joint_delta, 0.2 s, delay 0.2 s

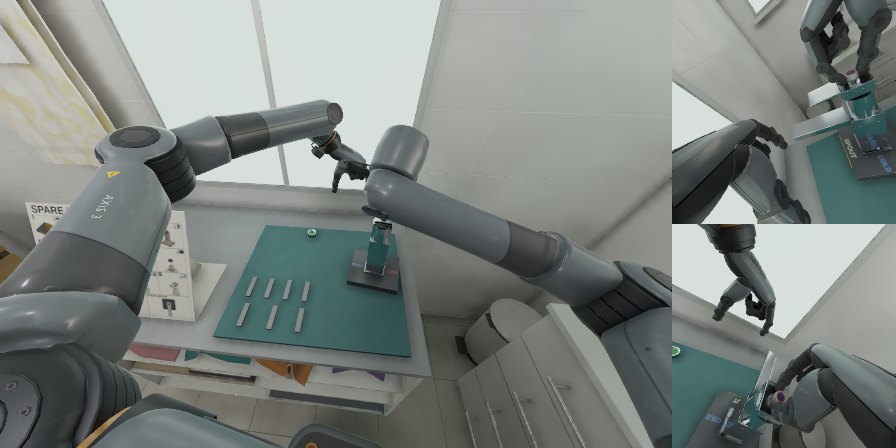R joints 69 35 -57 111 43 -104 86, 571 10 260, 0 2 -100, 98 -18 0, 5, tips 16 31 123, 25 60 125, 6 45 63, -14 43 56. L joints 89 52 -81 69 123 -56 -39, 703 123 228, 1 -1 -100, -40 91 -1, 58, tips 17 4 124, 28 -96 125, 6 -44 75, -13 -40 67. Torso joints 646. Base. Head 15 43. Camera 131 21 607, 71 19 -68, 26 -97 0

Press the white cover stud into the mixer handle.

R500501500500500500500507t501494500i501508500m500499504r500499503 L420550487517518546415476t500481500i498518500m500500500r500500500 B500500500
